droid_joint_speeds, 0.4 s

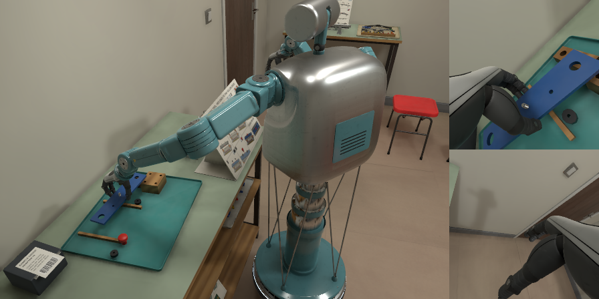R joints 48 18 -23 116 20 -112 30, 515 -180 242, 0 0 -100, 100 0 0, 96, tips 15 -12 123, 21 106 124, 4 106 125. L joints 98 116 -121 85 80 -25 16, 230 725 76, 0 0 -100, -78 -62 0, 52, tips 15 -13 124, 24 -80 125, 7 -80 126. Torso joints 346. Base. Camera -771 836 898, 72 -40 -57, -50 -86 -3

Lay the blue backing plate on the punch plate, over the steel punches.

[0.01, 0.00, 0.00, 0.00, 0.00, -0.01, 0.00, 0.00, 0.000, 0.000, 0.000, 0.000, 0.000, 0.000, 0.000, 0.000, 0.000, 0.22, 0.03, 0.07, 0.22, 0.72, -0.31, -1.45, 0.61, 0.000, 0.000, 0.000, 0.000, 0.000, 0.000, 0.000, 0.000, 0.000, -0.003, 0.000, 0.000, 0.000]
